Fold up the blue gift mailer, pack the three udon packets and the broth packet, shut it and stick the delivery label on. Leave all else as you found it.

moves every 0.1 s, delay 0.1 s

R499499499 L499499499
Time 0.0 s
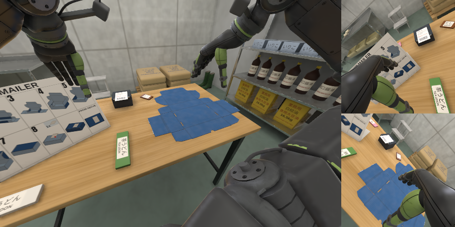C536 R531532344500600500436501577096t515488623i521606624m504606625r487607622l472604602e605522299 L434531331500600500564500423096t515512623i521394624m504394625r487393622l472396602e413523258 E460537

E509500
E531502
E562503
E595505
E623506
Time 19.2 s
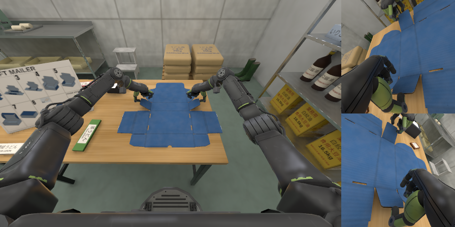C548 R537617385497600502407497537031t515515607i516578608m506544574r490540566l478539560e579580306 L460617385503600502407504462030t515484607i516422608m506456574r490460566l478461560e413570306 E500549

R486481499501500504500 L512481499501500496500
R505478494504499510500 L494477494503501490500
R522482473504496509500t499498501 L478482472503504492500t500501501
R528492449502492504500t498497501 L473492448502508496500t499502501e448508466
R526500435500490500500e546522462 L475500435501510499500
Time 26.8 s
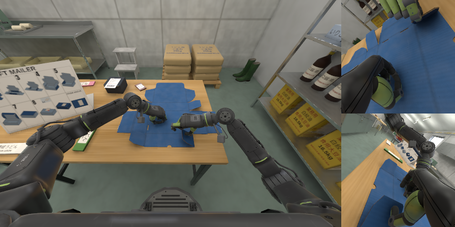C548 R512615326460591504409460508031t516514607i516577608m506544574r490540566l479539559e596608270 L484632351501600500405501469000t518459606i520450607m507455563r490457556l478458551e404582296 E500549

R532482538499506496500
R526495550500508500500t500501500
R523499554500509502500
R524501554501509503500
R525504553502508503500
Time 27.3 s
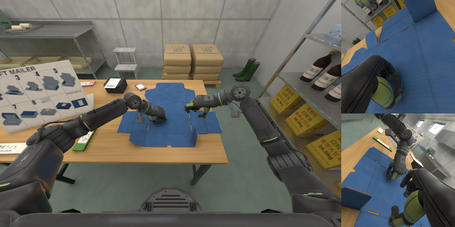C548 R528606347467594506408467519030t516515607i516577608m506544574r490540566l479539559e598598282 L483632351501600500405501469000t518459606i520450607m507455563r490457556l478458551e404582296 E500549

R525508552502508503500
R525511552502508504500
R523517550502508505500
R519525545503507505500
R509530531503505504500
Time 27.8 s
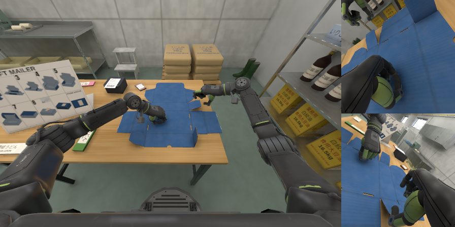C548 R542611376461591513414459531030t516516607i516577608m506544574r490540566l479539559e590592293 L483632351501600500405501469000t518459606i520450607m507455563r490457556l478458551e404582296 E500549

R496531513503503504500
R484520502
R477500499
R474483500
R472479500499500498500
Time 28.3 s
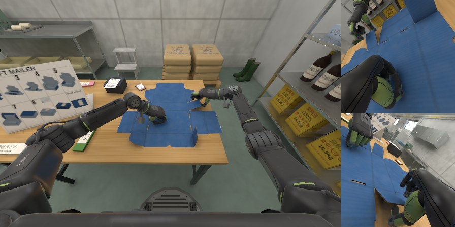C548 R538621385457588518418453534030t516516607i516577608m506544574r490540566l479539559e582593297 L483632351501600500405501469000t518459606i520450607m507455563r490457556l478458551e404582296 E500549

R471481500499500497500
R468485500
R466492500t500501499
R466500500500500500500
R468508499t500502500i500498499
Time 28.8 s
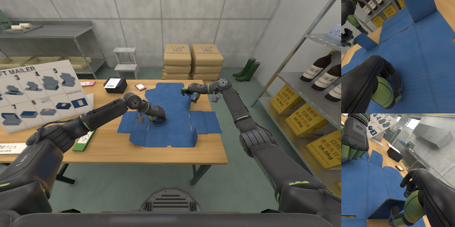C548 R522614385459590517417456534030t516515607i516577608m506544574r490540566l479539559e577592299 L483632351501600500405501469000t518459606i520450607m507455563r490457556l478458551e404582296 E500549

R472515498500500501500t501503500i501495499m500500498r500500498l500500499
R479521498501500502500t501504500i501495499m500500497r500500497l500500497
R485524498501500502500t501505499i501495499m500500497
R491521499501501502500t500500499i499502501m500500502r500500502l500500502
R495513499i499503501r500500502l500500502
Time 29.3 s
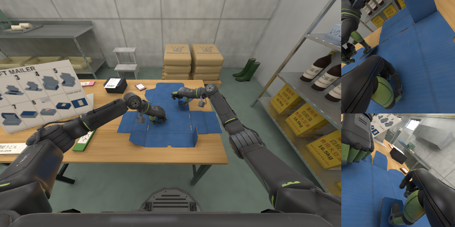C548 R509622385457589517418454534023t516520607i517572607m506544572r490540563l479539557e569596299 L484632351501600500405501469000t518459606i520450607m507455563r490457556l478458551e404582296 E500549

R498506499t500498500
Rt502499500r500500501l500500501
R504493499499499499500t501496501i500503500
R512472500498499497500
R524454498498500493500t500496501e525481507
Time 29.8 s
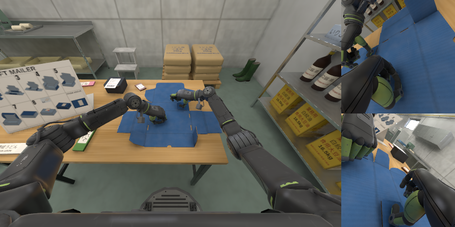C548 R508624385458589517418455534027t516518606i516576608m506544575r490540566l478539560e568596299 L484632351501600500405501469000t518459606i520450607m507455563r490457556l478458551e404582296 E500549

R536451491496500489500t500499500
R532464480495499488500t499502500i500498500 L493490500t503480485i504518485m500500501r500500501l500500501
R514484467496498490500t500508499i501493498m500500498r500501498l501500498 L482470502t502488492i502509493m500499503r500502503l501501503
R499498457496496492500t500505499i500495500m500500499r499500500l501500500 L472457510502499497500t500505499i499492499m500501508r500501505l501502507
R493502454496496492500t501505499i500496500 L465461521504498490500t500510501i498487501m500501509r500502505l500502504
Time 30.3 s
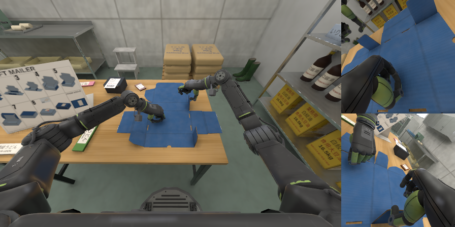C548 R521607377474596511411472535027t516517607i516575607m506544574r490540566l479539559e582589299 L480627351500600500405500469000t518459606i520450607m507455564r490458557l478459552e401579295 E500549

R490506456496496491500t501509500i501490501m500500501r500500501l500500501 L462471530505497484500t500511501i498488501
R485513460496497489500t501509500 L460479537506496482500t499516502i498484501m500501504r500500502l500500502
R486513470496498490500t501507500i501495500 L469487531505497486500t499511500m500500502r500500502
R494506486t500501499i500499499 L485495515503499493500t499508500i499492500r500500502
R500501496499500499500t500504497i501492496m500500498r500500498l500500498 L498498502r500500502l500500502
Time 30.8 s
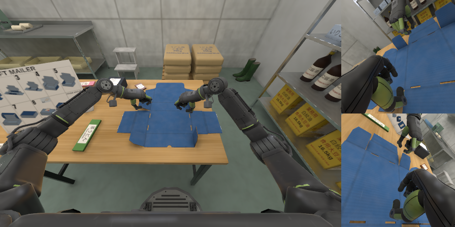C548 R516611355491600504406490531010t517529606i518564608m506544574r490540566l479539560e587594294 L462612367525596509410526466018t517476607i517430607m507457574r490459563l478461558e395578290 E500549

Rt500499500i500498500m500500501r499500500l501500500 Lr500500502
Rt500501501i500501501m500500501r500500501l500500501 Ll501500501
Rt501507499i501495499m500500499r500500499l500500499
Rt500501501i500501501m499500500r500500501l500500501
Rt500504499i500496499m500500499r500500499l500500499 L501499499
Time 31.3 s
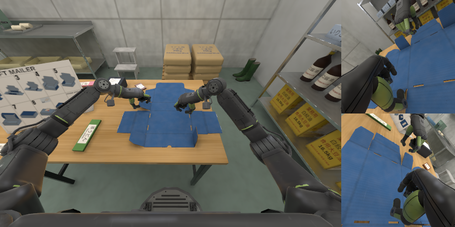C548 R516612354492600503405492531005t517532606i518561607m506544574r490540566l479539559e587594293 L461612368526596510410528466022t517479606i517427607m507456574r490459565l479460559e395579290 E500549

Rt500497501i499504502m500500501r500500501l500500501
hold
L501499499
hold
R499501498500500499500t500504500i501495500 L498499503500499499500t499505500i499495500
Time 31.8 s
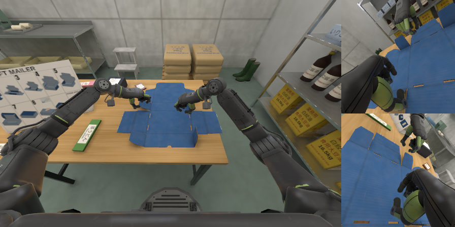C548 R516612354492600503405492531006t518532606i518562608m506544574r490540566l478539560e587594293 L462612368526596510410528466022t517479606i517427607m507456574r490459565l479460559e395579290 E500549

R493515493498500496500 L485500519502499495500
R487530488497500492500t500504500i501495500 L473502535504499490500
R487536490498500494500i500495500 L472507539503499490500
R493530495i500495500 L479510533503499493500
R499518497t500501500i500495499 L490507518502500497500
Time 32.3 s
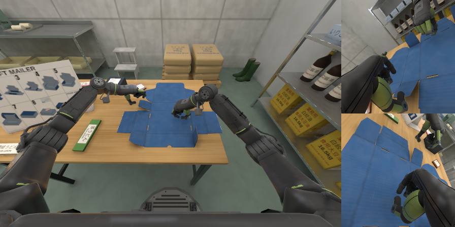C548 R512623351500600500405500532000t518536606i519556608m506543574r490540566l478539560e584597293 L453614380537592514415539466029t516483607i516423607m507456574r490459565l479460559e402580295 E500549

Rt500500499i500497498 L498501505
Rt501509495i502491494m500500498r500500498l501500498
R500498499t500504500i500498500m500500501r500501500l501500500
Rm500500501r500500501
Rt500503501r500500501l500500501
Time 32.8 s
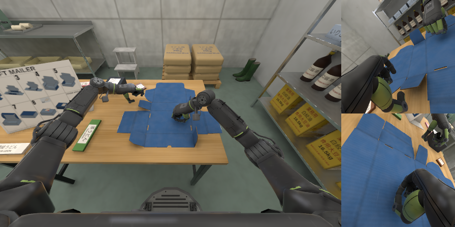C548 R511627350500600500405500532000t518539605i520550606m506543573r490540565l479539559e584599291 L450615385539591515416542467029t516483607i516422607m507456574r490459565l479460559e407580299 E500549

R500502499t500502499i500497499 L504508499501500498500
R500508499t502511493i503489493m500500498r500500498l500500498 L511524498502500496500e509511500
R500512499t503519486i504482485m500500497r500500497 L519523498502500496500
R501511499t504523483i505480483m500500497r500500497l501500497 L524502499
R501507499m500500497r500500497 L527483499500500500500
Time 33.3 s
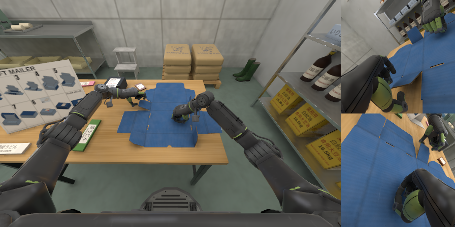C548 R511630350500600500405500532000t518540606i519550607m506543572r490540565l479539558e584600290 L454623385543589517418546467029t516483607i516422607m507456574r490459565l479460559e410583298 E500549

Rm500500497r500500497l501501497 L527478498499500502500
Rm500500497r500500497 L529480499499500503500
Rm500500497r500500497l500500498 L532485499
Rm500500497r500500497l500500498 L535492499t501500500
Rm500500497l500500498 L535500499
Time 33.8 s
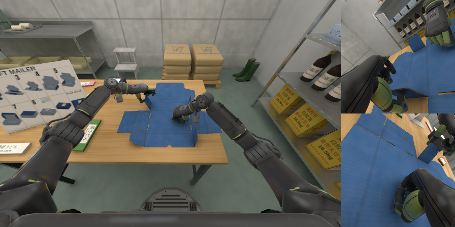C548 R511631351499600500405499531000t518541606i520550607m506543568r490540560l479540555e583600290 L469614385541590516416544467029t515484607i516422607m507456574r490459565l479460559e411582300 E500549

Rm500500497r500501498l500501498 L531508499t501498500i500502500
Rm500501498 L528514498500500499500t500496499i500504499m500500498r500500499l500500499e514507503
Rm500501498r499501499l500501499 L522520498501500498500t500495499m500500497r500500497l500500497e513509501
Rm500501499r499501499l500501499 L516523499501499497500t501495499i501505499m500500497
Rm500501499 L510520499t501501501i500499501m500500502r500500502l500500501
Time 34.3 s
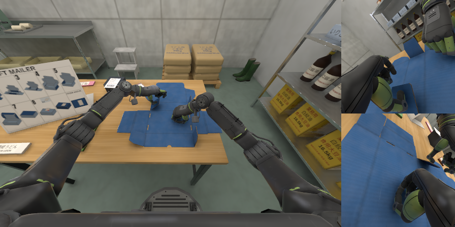C548 R511631351499600500405499531000t518541606i520550607m506544564r490541557l479541552e583600290 L485620385542589516417545467025t516481606i516426607m507456572r490459564l479460558e418585302 E500549

Rr500501499 L505514499501500499500t500503501r500500502l500500502
Rr500501499 L502506500t500504501r500500502
Rr500502499 Lr500500501l500500501
L495491499499500502500t499505501i499497500
L487470500498500504500t499506501
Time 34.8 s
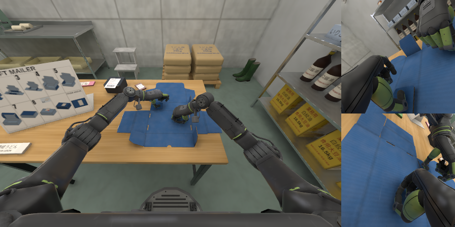C548 R511631351499600501405499532000t518541606i520550607m506545563r490542556l478542551e583600291 L488626385544588517418547468026t517481607i516425608m507456574r490460565l479460559e422588302 E500549

L476454498497500507500t498505501
L465453492496500512500t500501500
L462465478496502511500t500498499e463473493
L468482460498505504500e458491479
L474496448500508499500e457504468
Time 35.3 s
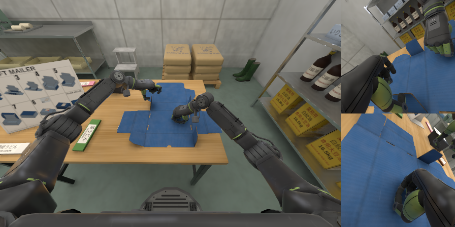C548 R511631351499600500405499531000t518541606i520550607m506545563r490543556l478542551e583600290 L474607381530595512412532466032t515486607i516422608m507456574r490460566l479461560e408576301 E500549

L476501444500509498500e460506463
L477502444500509497500e464505461
L478505445500509496500e467504459
L477509445500509495500e470502458
L477511445500509495500e472499455
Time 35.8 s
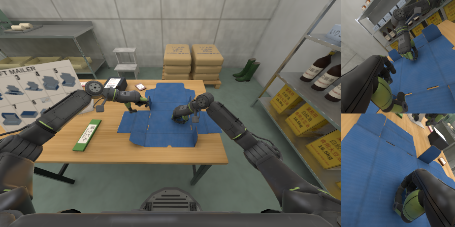C548 R511631351499600500405499531000t518541606i520550607m506545563r490543556l478542551e583600290 L461607352534594508409535479030t516484607i516422608m507456574r490460566l479461560e386577281 E500549

L479516448500508495500e477497458
L484525453500508494500e483498462
L493529467500506494500
L505529484500503495500
L517518497500501496500
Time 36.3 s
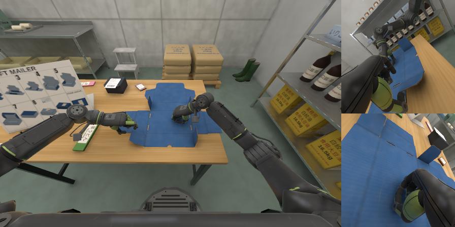C548 R511631351499600500405499532000t518541606i520550607m506545563r490543556l478542551e584600291 L452618327544590504411544492030t516484607i516422608m507456574r490460566l479461560e375577261 E500549

L524499500500500498500
L527485500500500501500
L527479499500500503500
L529480499500500503500
L533485499
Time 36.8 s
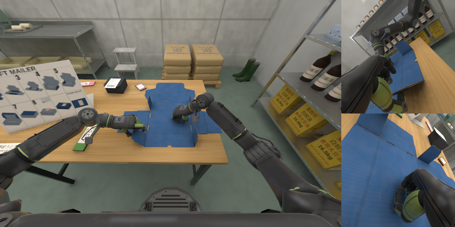C548 R511631351499600500405499531000t518541606i520550607m506545563r490543556l478542551e583600291 L463618326545589503411545493030t516484607i516422608m507456574r490460566l479461560e378581265 E500549

L534492499t501500500
L534499499e512506518
L532508499t500498500i500502500
L529515499500500499500t500495499i501504499m500500498r500500498l500500499
L522520499501499498500m500500497r500500497l500500498
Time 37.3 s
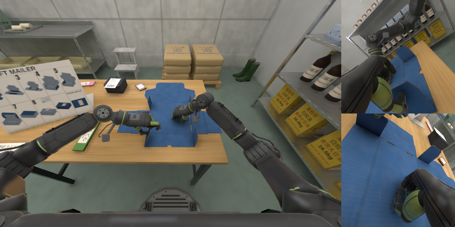C548 R511631351499600500405499531000t518541606i520550607m506545563r490543556l478542551e583600291 L480615326544590503410544493030t516484607i516422608m507456574r490460566l479461560e384584274 E500549

L516523499501499497500t501495499i501505499m500500497l500500497
L510520499t501501500i500499501m500500502r500500502l501500501
L505513500500500499500r500500502l500500502
L502507500t500503501l500500502
Lr500500501
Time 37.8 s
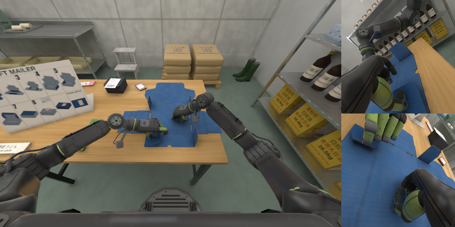C548 R511631351499600500405499531000t518541606i520550607m506545563r490543556l478542551e583600291 L488626326547588504412547493025t517480606i517425608m507456574r490460565l479461559e390591275 E500549

L496490499500500502500t499505501i499497500
L488470500500500504500t498506501
L477455503500500508500
L465453508499500512500t500501500
R509492499t503520485i504482486m500500501r500500501 L459466519499502514500t501498500e490467510
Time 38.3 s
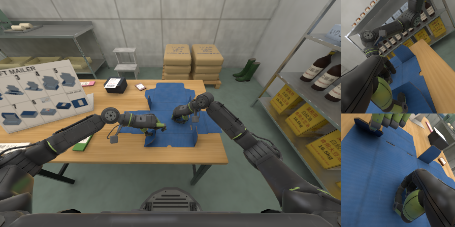C548 R511631351499600500405499531000t518541606i520550607m506545563r490543556l478542551e583600291 L483615326541591504409541492032t515486607i516422608m507456574r490460566l478461559e386584276 E500549

R521470499t502512492i502491493m500500502r500499502l501499503 L460485533499504514500
R536458501501497501500t500495500i499508499m500500506r500499505l501498507 L461498541499505513500
R552467502501490503500t500490501i498513501m500499506r500498505l500499505 L460503541499506512500
R562480502501486505500t500489501i498512501m500499505l500499503 L456506536500505510500
R565489503501486506500t499486502i498514501m500500503r500500502l500500502 L451510528500503506500
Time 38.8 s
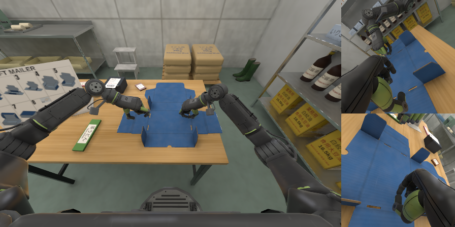C548 R526619351498600501403498525000t518538606i519557606m507545568r490542561l479540556e593594290 L460608343518598500402518498030t516484607i516422608m507456574r490460566l478461559e387573284 E500549

R550494502500490505500t499490501m500500502r500500502 L460509517500501503500
R524497501500495502500m500500504r500500502l500500502 L480505507
R505498500t500498499r500500502
Rr500500502 L500499499
hold
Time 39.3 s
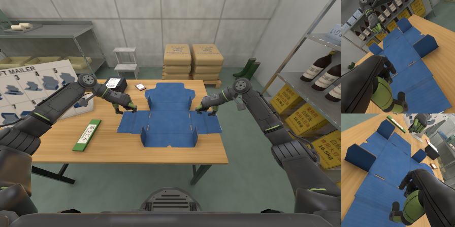C548 R545616353491600501401491511019t517524607i517570607m507544573r490541564l478540559e601590286 L444611352513599499401513501030t516484607i516422608m507456574r490460566l478461559e388572286 E500549

R515501499500497501500t499494500i499506500r500499501 L488504502
R540504501500492503500r500499501 L467514506
R552511502500491504500t499494500i499506500 L460525507e499502498
R544521501 L471533505
R528521499 L486527502
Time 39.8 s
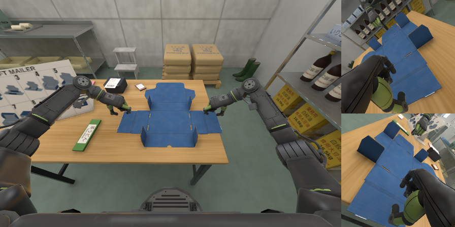C548 R559618354488599500401488502027t516518606i516576608m507544574r490540566l478540559e604588285 L433617354513599499401513501030t516484607i516422608m507456574r490460566l478461559e388573286 E500549

R512510499t500499500 L496513500
hold
R500498499
hold
R500499499501500500500
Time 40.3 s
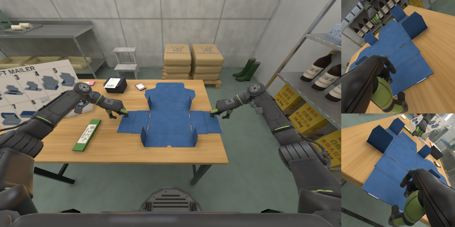C548 R566624354488599500401488501029t516516607i516578607m507544574r490540566l478540559e605589284 L429625354512599499401512501030t516484607i516422608m507456574r490460566l478461559e389575286 E500549

hold
L500498500
hold
hold
hold
R500509499500500501500 L501508499500500499500
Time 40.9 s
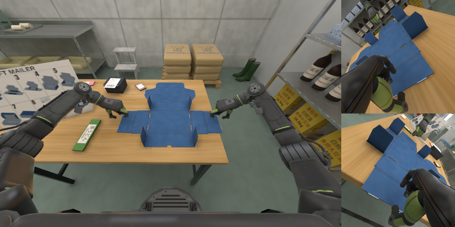C548 R566624354488599500401488501029t516516607i516578607m507544574r490540566l478540559e605589284 L429624355512599500401512501030t516484607i516422608m507456574r490460566l478461559e389575286 E500549

R499518500 L502516499500500498500
R497520500500500501500 L503518499
R496515499 L504514499
R498508499 L508508498
R500502499 L512505498
